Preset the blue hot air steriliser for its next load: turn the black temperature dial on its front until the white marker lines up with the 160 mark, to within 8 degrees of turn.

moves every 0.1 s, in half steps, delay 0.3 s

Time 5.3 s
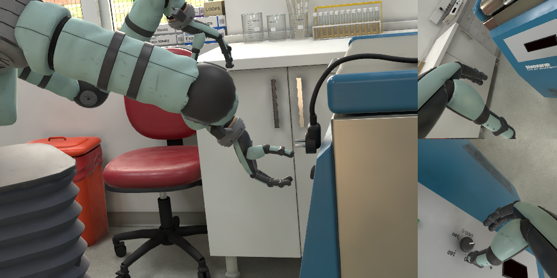C514 R530589542594520474488595530049t513508605i518570606m504570605e494537479 L497543597500600500413500451081t513510603i518411604m503411605e425549606

R516500495t500504500i500494500m500495500
R509498498t500504500i500494500m500495500
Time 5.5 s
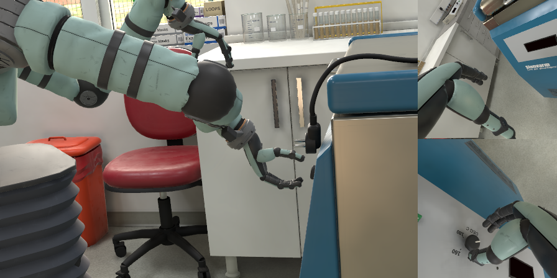C514 R535591541595520474488595530042t513512605i518567606m504566605e495537478 L497543597500600500413500451081t513510603i518411604m503411605e425549606

R504498499t500504500i500494500m500495500
R502498499t500505500i500494500m500495500
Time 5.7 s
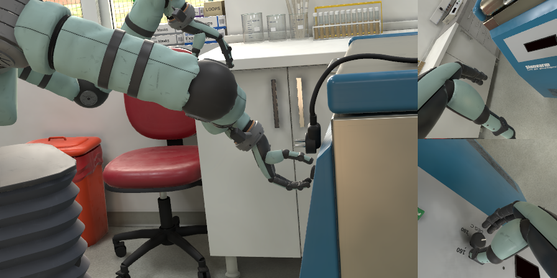C514 R538592540595520474488595530037t513514605i518564606m504563605e495536478 L497543597500600500413500451081t513510603i518411604m503411605e425549606

Rt500505500i500493500m500495500
Rt500505500i500493500m500495500
